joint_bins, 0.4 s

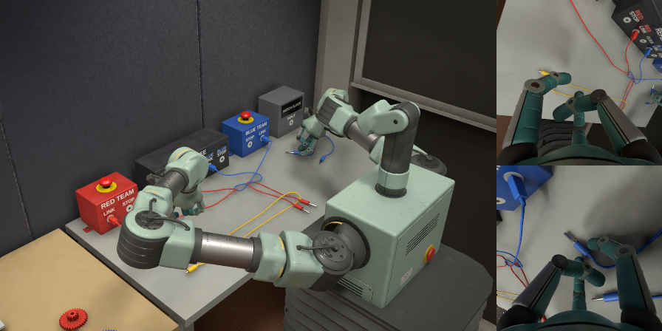R joints 97 13 116 55 70 96 -137, 635 -475 26, 40 32 -86, -69 -52 -51, 33, tips 0 28 102, 20 11 146, -19 11 146. L joints 117 53 -107 120 107 -73 -120, 515 195 166, 44 -24 -87, 75 -43 50, 33, tips 0 -29 102, 20 -11 147, -19 -11 147. Torso joints 277. Base. Camera -404 934 1027, 58 -63 -53, -73 -68 1

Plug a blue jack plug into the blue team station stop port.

126 128 128 126 129 127 129 59 128 128 128 128 128 128 128 128 128 128 128 128 128 128 128 128 59 128 128 128 128 128 128 128 128 128 128 128 128 128
